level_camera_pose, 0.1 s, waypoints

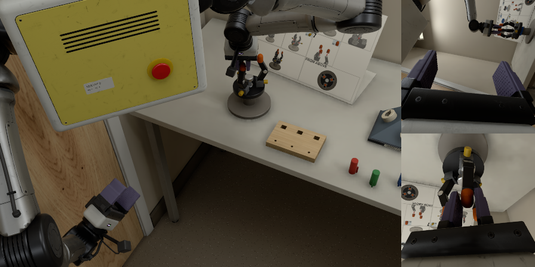R 53 893 1105, 6 97 25, -99 2 17, 23. L -263 892 645, 69 -37 62, 10 90 42, 94. Base. Camera 1100, -6 73 68, 100 9 0
R513723526506597525401502517023 L434723411569463562510590542094 B500500500

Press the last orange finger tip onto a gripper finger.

R513723526506597525402502517008
